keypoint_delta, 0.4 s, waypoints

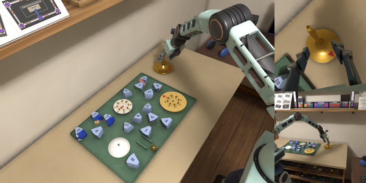R 153 698 957, -18 87 47, 93 0 36, 65. Base. Camera 791, -2 72 70, 100 3 0

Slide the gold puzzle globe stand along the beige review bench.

R491539520 B500500500
